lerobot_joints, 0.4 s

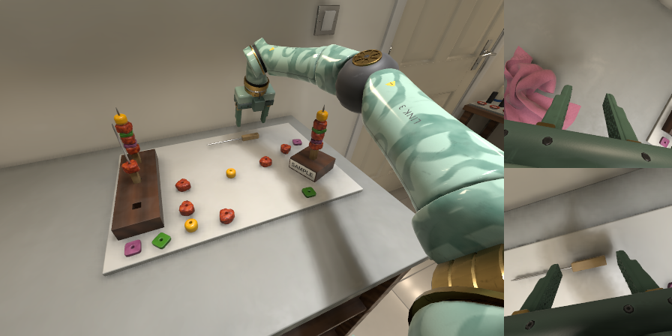R joints 119 38 -120 45 -96 80 -1, 713 -447 79, 30 -9 -95, -31 -95 0, 76. L joints 108 50 -57 92 127 -137 -87, 598 325 250, 43 3 -90, 8 -100 1, 44. Torso joints 217. Base. Head -37 39. Camera 189 -52 402, 62 -47 -62, -61 -80 0
{"right_j1.pos": 119.5, "right_j2.pos": 37.9, "right_j3.pos": -120.5, "right_j4.pos": 44.8, "right_j5.pos": -95.9, "right_j6.pos": 79.7, "right_j7.pos": -0.6, "right_grip.pos": 69, "left_j1.pos": 108.2, "left_j2.pos": 49.6, "left_j3.pos": -57.4, "left_j4.pos": 92.3, "left_j5.pos": 127.0, "left_j6.pos": -137.1, "left_j7.pos": -87.2, "left_grip.pos": 40, "t1.pos": 217.3, "forward.pos": 0.0, "left.pos": 0.0, "turn_left.pos": 0.0, "pan.pos": -37.3, "tilt.pos": 38.6}

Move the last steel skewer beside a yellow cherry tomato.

{"right_j1.pos": 119.0, "right_j2.pos": 38.2, "right_j3.pos": -120.3, "right_j4.pos": 45.5, "right_j5.pos": -96.0, "right_j6.pos": 79.0, "right_j7.pos": -0.1, "right_grip.pos": 69, "left_j1.pos": 108.3, "left_j2.pos": 49.6, "left_j3.pos": -57.4, "left_j4.pos": 92.3, "left_j5.pos": 127.0, "left_j6.pos": -137.1, "left_j7.pos": -87.2, "left_grip.pos": 40, "t1.pos": 217.3, "forward.pos": 0.0, "left.pos": 0.0, "turn_left.pos": 0.0, "pan.pos": -37.3, "tilt.pos": 38.6}
